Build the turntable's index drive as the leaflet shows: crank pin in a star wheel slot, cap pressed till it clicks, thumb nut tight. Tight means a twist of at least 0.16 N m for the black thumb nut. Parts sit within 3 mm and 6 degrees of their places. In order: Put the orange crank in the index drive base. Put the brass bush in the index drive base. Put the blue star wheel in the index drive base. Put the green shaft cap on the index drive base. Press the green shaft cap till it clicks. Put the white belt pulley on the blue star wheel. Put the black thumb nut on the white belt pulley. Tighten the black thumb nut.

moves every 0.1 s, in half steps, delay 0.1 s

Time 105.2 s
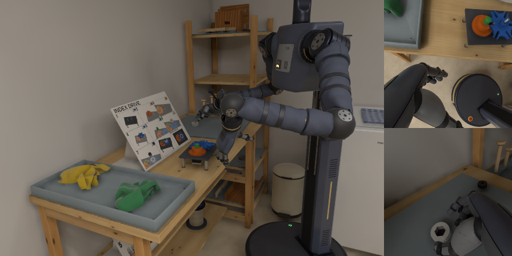C517 R506618680429570487483500598037t515511624i515583626m506543574r490540566l478539559e623574672 L538594484560564547577437488096t515512623i521394624m504394625r487393622l472396602e606564449

R488526498e486514488
R494522498e490510490
R498512500
R500504500
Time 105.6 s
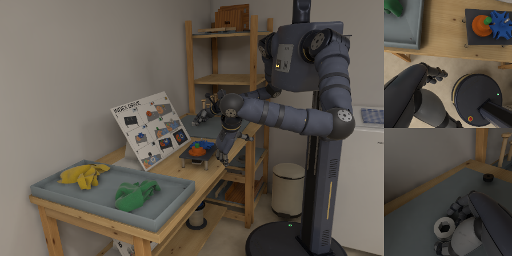C517 R502625679429570488483500599037t515511624i515583626m506543574r490540566l478539559e619577669 L538594484560564547577437488096t515512623i521394624m504394625r487393622l472396602e606564449

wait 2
Rt500504500i500496500
Rt500505500i500495500
Ri500495500
Rt500504500i500495500
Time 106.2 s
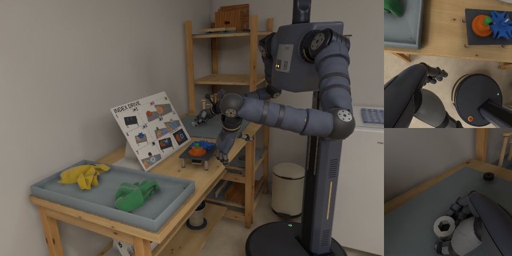C517 R502625679429570488483500599032t515514624i515579626m506543574r490540566l478539559e619578669 L538594484560564547577437488096t515512623i521394624m504394625r487393622l472396602e606564449

Rt500504500i500495500
Rt500504500i500495500
Rt500504500i500494500
Rt500499500i500499500
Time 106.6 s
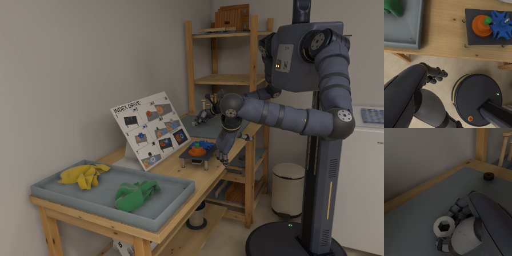C517 R502625679429570488483500599025t515518625i515574626m506543574r490540566l478539559e619578669 L538594484560564547577437488096t515512623i521394624m504394625r487393622l472396602e606564449

Rt500505499i500494499l501500500
Rt501511498i501489498m500500497r500500497l501500497
R500496500t501515497i502486497
R500482500m500500497r500500497
R500468498500498500500t501515497i502485496m500500497r500500497l501501498
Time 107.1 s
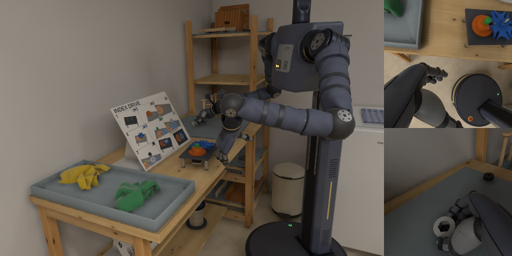C517 R502625679429570488483500599023t515520624i516572626m506543571r490540563l479539557e619578669 L538594484560564547577437488096t515512623i521394624m504394625r487393622l472396602e606564449

R500458488500492502500m500500497l501501498
R501452472500488506500m500500497r500500497l500501498e511478522
R503454450498484510500
R504460428496478512500i501485497m500500497r500501497l500500498
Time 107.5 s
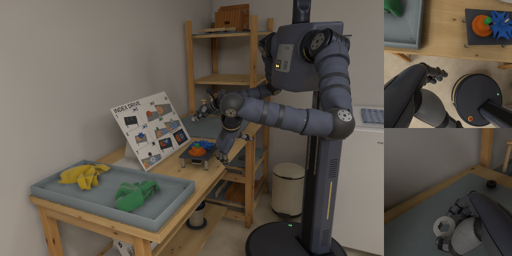C517 R502615675428567483477500597023t515519624i516572625m506543568r490540560l479540554e621574673 L538594484560564547577437488096t515512623i521394624m504394625r487393622l472396602e606564449

R506468412496474514500e522500491
R506472402496474514500m500500497r500501498l500501498e518504486
R505476398496474512500e510506486
R505478398496474508500m500501498r500501498l500501499e500506492
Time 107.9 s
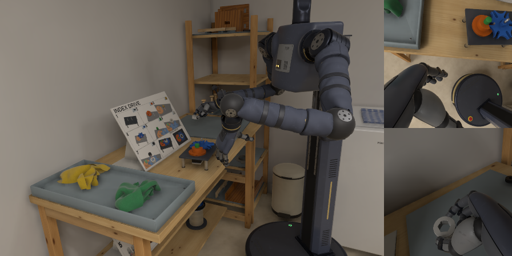C517 R504608654427560467459500591023t515520624i515572625m506543564r490541557l478541552e625574671 L538594484560564547577437488096t515512623i521394624m504394625r487393622l472396602e606564449

R505480398498476502500e488508498
R503482396500476496500e476510497
R503484396504478494500e464516495
R503484396506480492500e456522487
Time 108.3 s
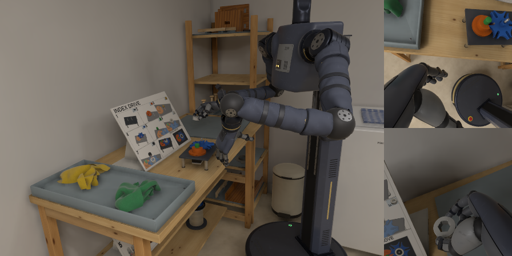C517 R505603631434559454443500582023t515520624i515572625m506544563r490542556l478542551e623576670 L538594484560564547577437488096t515512623i521394624m504394625r487393622l472396602e606564449

R503484394506482492500e453528477
R503484394506484492500e451532463
R505486394506486492500e453538451
R505488392504486494500e456538439
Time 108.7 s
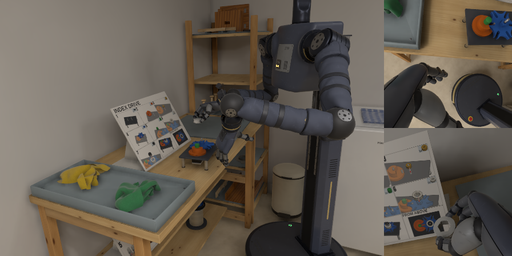C517 R506600607443565450433499575023t515520624i515572625m506544563r490542556l478542551e613582664 L538594484560564547577437488096t515512623i521394624m504394625r487393622l472396602e606564449

R505488392504488494500e460536431
R505490394504490496500e462532423
R505490394502492498500e468530419
R505492396500492498500e468524419
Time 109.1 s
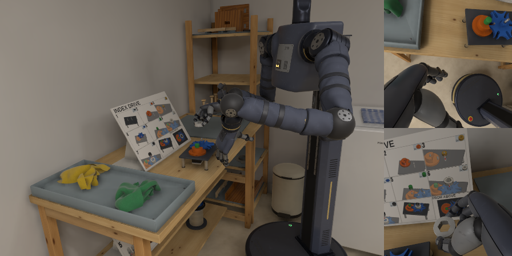C517 R507598583450569448428499569023t515520624i515572625m506544563r490542556l478542551e604590648 L538594484560564547577437488096t515512623i521394624m504394625r487393622l472396602e606564449

R504494404e457512441
R504498416500496500500e445504463
R502502432e445500475
R501504444e453498479
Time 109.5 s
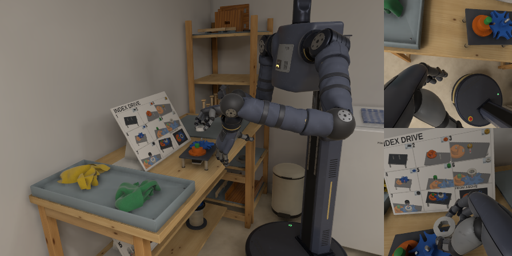C517 R508597563452569446425500566023t515520624i515572625m506544563r490542556l478542551e595594635 L538594484560564547577437488096t515512623i521394624m504394625r487393622l472396602e606564449

R503504456500498500500e458494487
R503506466e462494493
R503510476e470494497
R500512484e480496499
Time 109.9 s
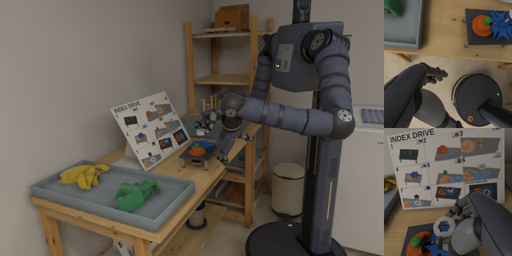C517 R508599554452569446425499566023t515520624i515572625m506544563r490542556l478542551e585593631 L538594484560564547577437488096t515512623i521394624m504394625r487393622l472396602e606564449

R500508492500498498500
hold
hold
hold
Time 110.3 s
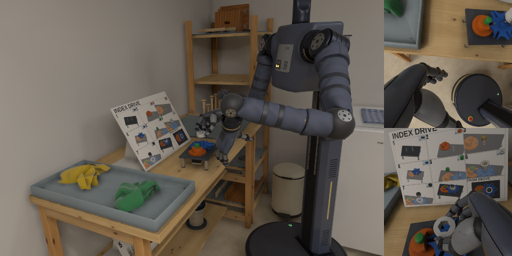C517 R508600552453570446424500565023t515520624i515572625m506544563r490542556l478542551e583592631 L538594484560564547577437488096t515512623i521394624m504394625r487393622l472396602e606564449

R502508502500498502500
R502514502500496502500
R500516502
R500514500
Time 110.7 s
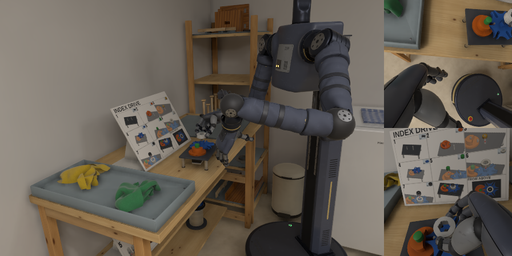C517 R509602552453569445423499564023t515520624i515572625m506544563r490542556l478542551e583592633 L538594484560564547577437488096t515512623i521394624m504394625r487393622l472396602e606564449

R500520500
R500526500
R500526500
R500522500
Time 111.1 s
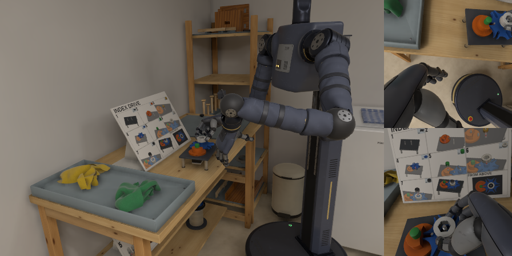C517 R508607552454569445423499564023t515520624i515572625m506544563r490542556l478542551e585593633 L538594484560564547577437488096t515512623i521394624m504394625r487393622l472396602e606564449

R502516500e500498506
R500510500t500515498m500501500r499501500
hold
R500502502
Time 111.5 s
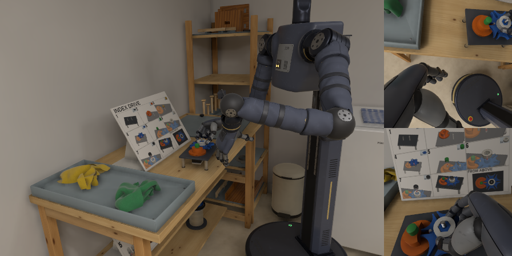C517 R508610552453569445423499564024t515519624i515572625m506545563r490543556l478542551e585592634 L538594484560564547577437488096t515512623i521394624m504394625r487393622l472396602e606564449

hold
hold
R500500500t500512498i502489498
Rt500504499i501496499
R500498500t500499500i500501500
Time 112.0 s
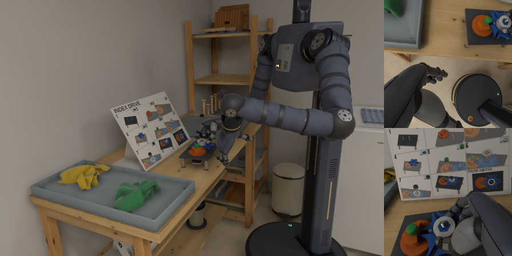C517 R509610552454569445423499564024t515519625i515572625m506545563r490543556l478542551e585592634 L538594484560564547577437488096t515512623i521394624m504394625r487393622l472396602e606564449

R500494500t500498500i499502500
R500484500t500497500i500503500
R500474500t500496500i500504500
R500464500t500494500i500507500m500499505r500499502l500499501
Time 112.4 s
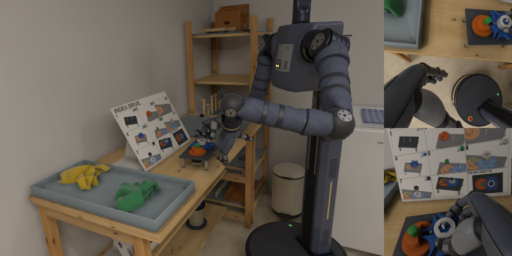C517 R509608552454569445423499564028t515516625i515575625m506545563r490543556l478542551e585592634 L538594484560564547577437488096t515512623i521394624m504394625r487393622l472396602e606564449

R500458500t500496500m500500506r500498506l501497503
R500456506m500500506r500499504l501498505e486498500
R500458510m500500505l500499503e486498504
R500474508m500499505r500500502l500500502
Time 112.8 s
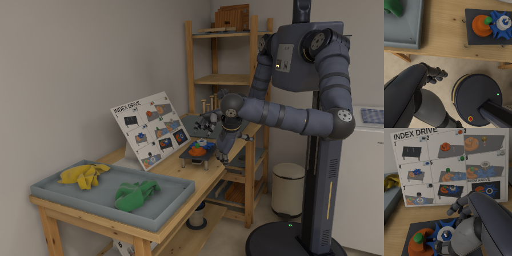C517 R509598553453569445423499564036t515512625i515581625m506545569r490541561l479539555e583592633 L538594484560564548577437488096t515512623i521394624m504394625r487393622l472396602e606564449

Rm500499504l500500502
Rr500500502
Rr500500502l501500502
hold
Rt500498500i501504500m500500504
Rt500491501i503512501m499504522r500499501
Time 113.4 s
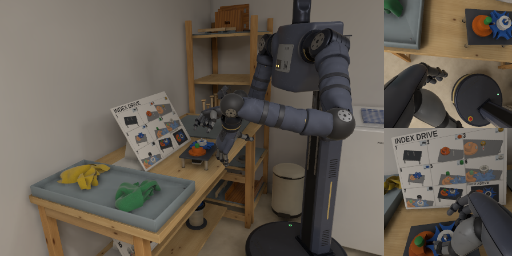C517 R509596554453569445423499564035t515512625i515581625m506544574r490541564l479539558e582592633 L538594484560564547577437488096t515512623i521394624m504394625r487393622l472396602e606564449

Rt500482500i505518500m499526543
Rt500480498i506517499m500552544r500500501l500500501
Rt500485498i506510499m501555527r500500501
Ri504506499m501534507
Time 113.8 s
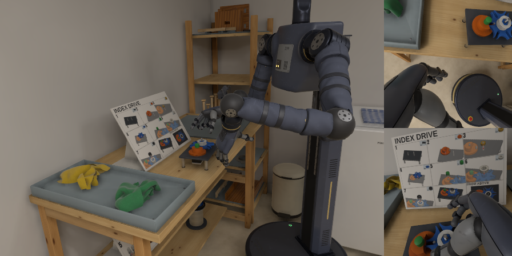C517 R509596554453569445423499564073t515495625i520599626m505568618r490540565l479539559e582592633 L538594484560564547577437488096t515512623i521394624m504394625r487393622l472396602e606564449

Ri502503499m501516499
hold
Rm500504500
hold
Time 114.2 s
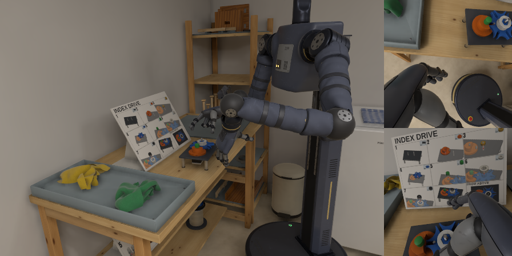C517 R509596554453569445423499564096t515488623i524604625m506605625r490540566l478539559e582592633 L538594484560564547577437488096t515512623i521394624m504394625r487393622l472396602e606564449

hold
hold
R493500524500504500500t500512501i500494500m500493500
R485500550502508498500t500517502i500489501m500488500
R480502572502512498500t500516501i500489500m500488500e503492540
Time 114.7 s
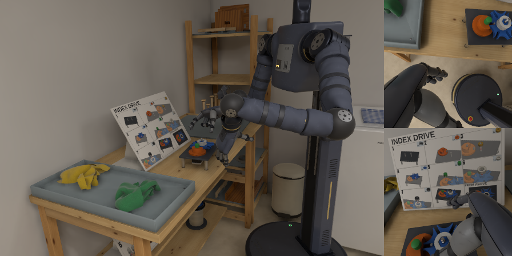C517 R508597557453570446425499566091t515494624i524599626m506602625r490540566l478539559e582592634 L538594484560564548577437488096t515512623i521394624m504394625r487393622l472396602e606564449

R480502584502516498500t500513500i500490499m500488500e505490548
R482502594502518498500t500511500i500490500m500488500e513488554
R483504602500520500500t500512500i500488500m500488500e521486559
R487504604498522502500t500504500i500488500m500488500e526484561
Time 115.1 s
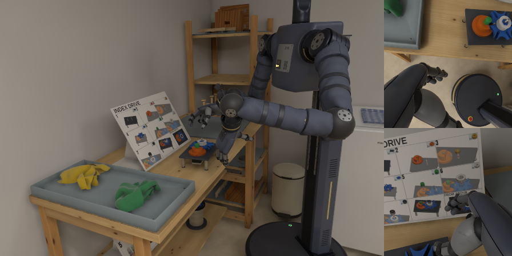C517 R503597577447571453433499574059t515511624i524585625m506586625r490540566l478539559e584590645 L538594484560564547577437488096t515512623i521394624m504394625r487393622l472396602e606564449

R489506604498522504500t500503500i500495500m500495500e528482561
R491506604496524508500t500502500i500496500m500495500e535480559
R493508604494524510500m500497500e539478557
R495506604494524510500t500499500i500499500m500499500e541474553
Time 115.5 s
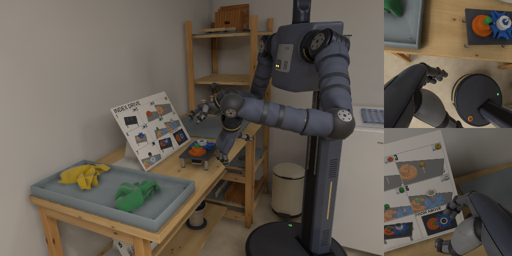C517 R500598600437567461447500585045t515516624i524576626m506577625r490540566l478539559e591586658 L538594484560564548577437488096t515512623i521394624m504394625r487393622l472396602e606564449

R497506604496524510500t500505499i500496499m500497499r500500499l500500499e541474549
R499508602496524510500t500502500i500499500m500499500r500500501l501500500e541474543
R501508602496526510500t500505500i500498500m500497500r501500500e539474537
R503508604498526510500t500499500i500501500m501500500r500500501e535474533
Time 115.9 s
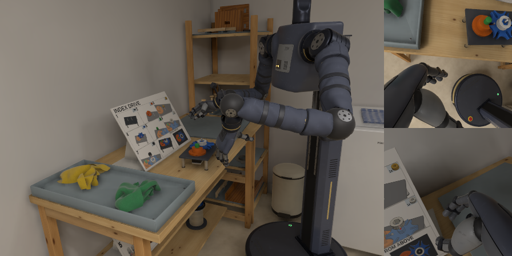C517 R500600623426561470463500593040t515519624i524574625m506575625r490540566l479539559e600580670 L538594484560564548577437488096t515512623i521394624m504394625r487393622l472396602e606564449

R503508604498526506500t500499500i500501500e529474531
R505508602500526502500m500501500e523476527
R505506602502526496500e517476524
R505506602502526490500e509476524
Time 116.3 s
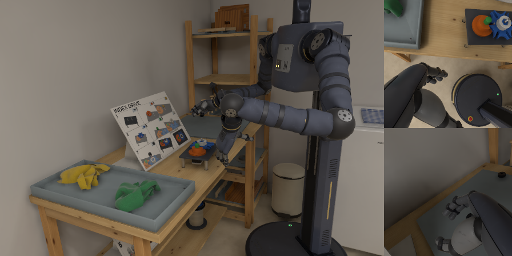C517 R500601647420558485481500598040t515519624i524575625m506574625r490540566l479539559e607574677 L538594484560564548577437488096t515512623i521394624m504394625r487393622l472396602e606564449

R507506602500526486500e503476524
R509506600501526480500e497474526
R509504600501524474500e489474526
R510504596501522472500e485474524
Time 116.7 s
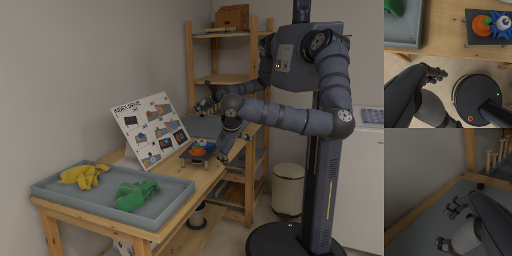C517 R502603670426568500500500600040t515519624i524575625m506575625r490540566l479539559e608568683 L538594484560564548577437488096t515512623i521394624m504394625r487393622l472396602e606564449

R510504590499522470500e481474522
R512502586497520468500e477474521
R512504584497520468500e476476519
R514506584495518468500e474476517
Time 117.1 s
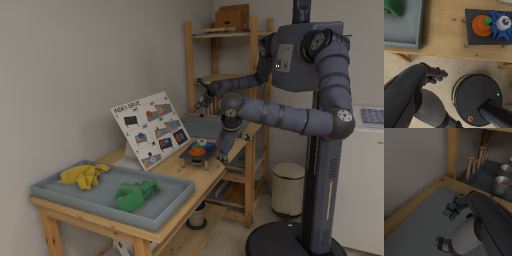C517 R505604690444583508516500599040t515519624i524575625m506575625r490540566l479539559e604562688 L538594484560564547577437488096t515512623i521394624m504394625r487393622l472396602e606564449

R514506586493518468500e474474517
R518508588493518470500e474476515
R520508587493518474500e478480511
R520510577495516480500e482484510
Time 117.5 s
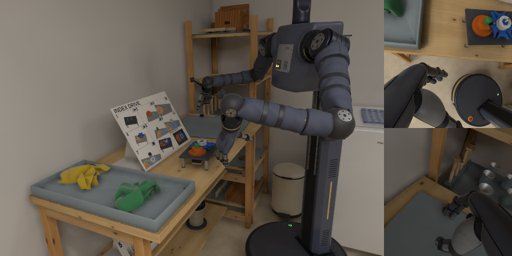C517 R510607710466594510529501596040t515519624i524575625m506575625r490540566l479539559e599557691 L538594484560564547577437488096t515512623i521394624m504394625r487393622l472396602e606564449

R518510564496512484500
R517512550496510490500
R513512538498508494500
R511516526500506496500
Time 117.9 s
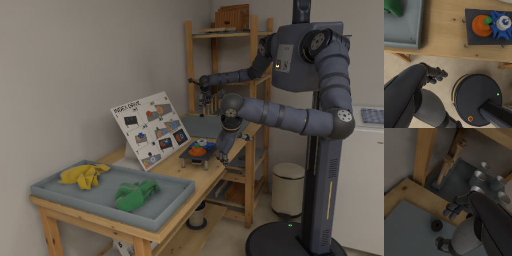C517 R514609723477597509538501593040t515519624i524575625m506575625r490540566l479539559e596554693 L538594484560564547577437488096t515512623i521394624m504394625r487393622l472396602e606564449

R508516518500504496500
R504512508500502498500
hold
hold
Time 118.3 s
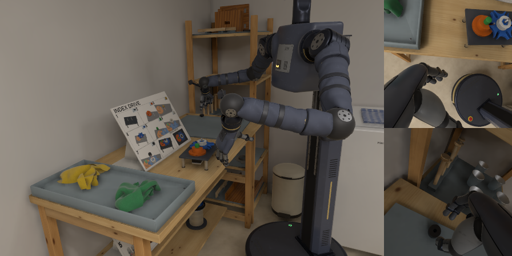C517 R515612726479597509540500592040t515519624i524575625m506575625r490540566l479539559e595554693 L538594484560564547577437488096t515512623i521394624m504394625r487393622l472396602e606564449

hold
R496522502
R492542504
R490546504
R492538504
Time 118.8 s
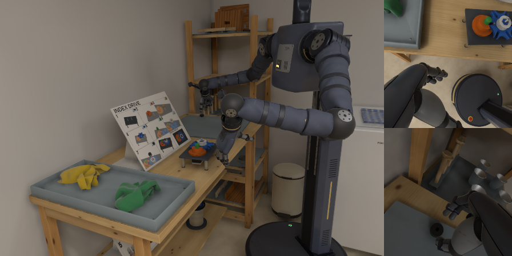C517 R515617726479597509540500592040t515519624i524575625m506575625r490540566l479539559e594557691 L538594484560564547577437488096t515512623i521394624m504394625r487393622l472396602e606564449

R496530502e490508492
R500524500e492504496
R500514500
hold
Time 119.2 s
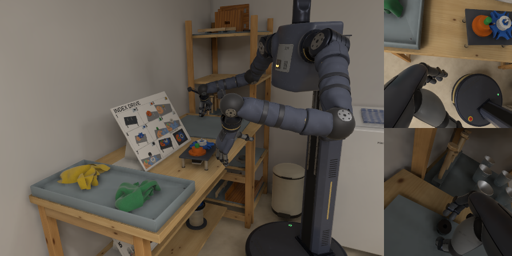C517 R513624727479597509540500592040t515519624i524575625m506575625r490540566l479539559e591559689 L538594484560564547577437488096t515512623i521394624m504394625r487393622l472396602e606564449

hold
hold
Rt500505500i500495500m500495500
hold
Rt500505500i500495500m500495500
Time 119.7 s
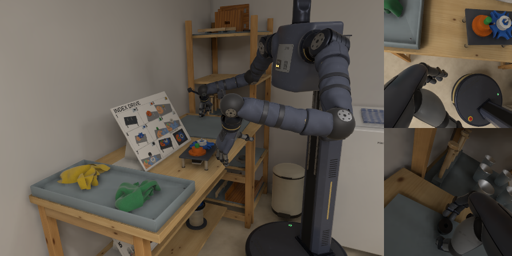C517 R513625727479597509540500592036t515521624i524572625m506572625r490540566l479539559e591559689 L538594484560564547577437488096t515512623i521394624m504394625r487393622l472396602e606564449

Rt500504500i500495500m500495500
Rt500504500i500495500m500495500
Rt500504500i500495500m500495500
Rt500499500i500497500m500495500
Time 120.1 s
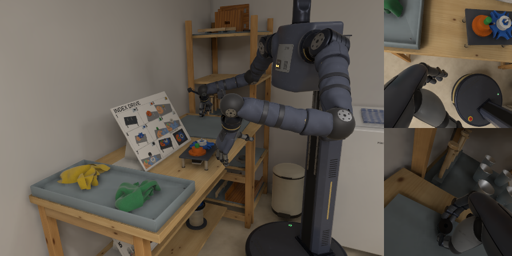C517 R513625727479597509540500592026t515525624i524566626m506566625r490540566l479539559e591559689 L538594484560564547577437488096t515512623i521394624m504394625r487393622l472396602e606564449

Rt500505499i500498499m500498499r500500499
Rt501512497i499496498m500497498r500500497l500500498
Rt501518495i499494498m500495497l500500497
R500490500t501516496r500500497
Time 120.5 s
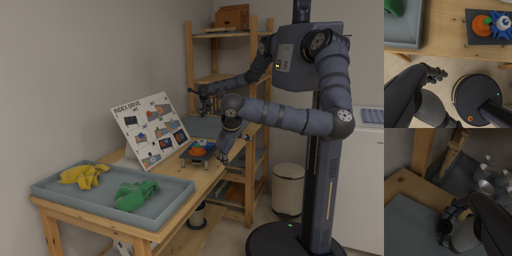C517 R513625727479597509540500592023t516527624i524565625m506565625r490540564l479539558e591559689 L538594484560564547577437488096t515512623i521394624m504394625r487393622l472396602e606564449

R500474500500498500500i499492498m500493497r500500497l501501497
R496462492500494500500r500500497
R491456476500488500500r500500497l501501498
R483456456500480500500r500500497l500500498
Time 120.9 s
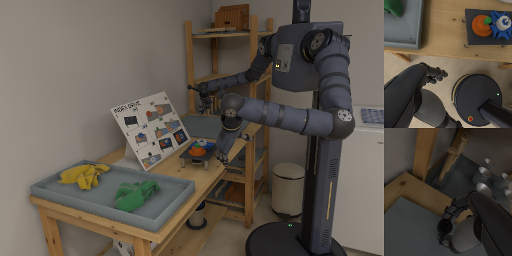C517 R513619726479597508537500593022t516528624i524565625m506565625r490540561l479540555e593557691 L538594484560564547577437488096t515512623i521394624m504394625r487393622l472396602e606564449

R478460433500474500500
R474468415500470500500m500493498r500501497l500500498e502488508
R474472403500466500500e498490506
R475476399500462500500e496494502
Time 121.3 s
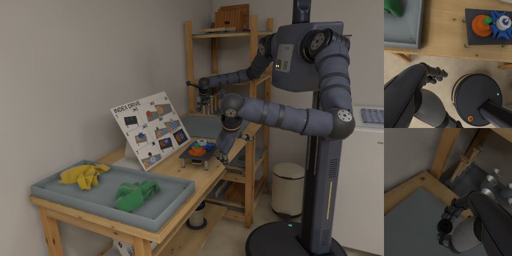C517 R508610710477597504517500598022t516528624i524565625m506565625r490541558l479540552e594554693 L538594484560564547577437488096t515512623i521394624m504394625r487393622l472396602e606564449

R477480399498462500500r500501499l500501499e492498500
R481482399498462500500e488498500
R482484402500462500500
R484486404500460500500r499501499l500501499
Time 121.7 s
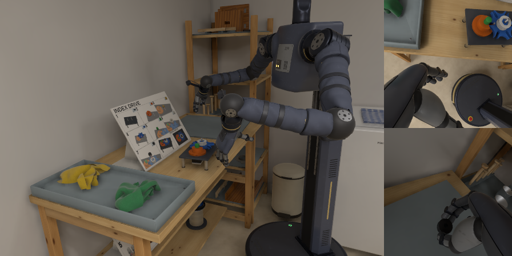C517 R503606687477597498488500599022t516527624i524565625m507565625r490542557l478541551e592554693 L538594484560564547577437488096t515512623i521394624m504394625r487393622l472396602e606564449

R486488404498460500500
R488490406498462500500e482506494
R488490408498462500500e478506491
R490488408500462500500e478510489
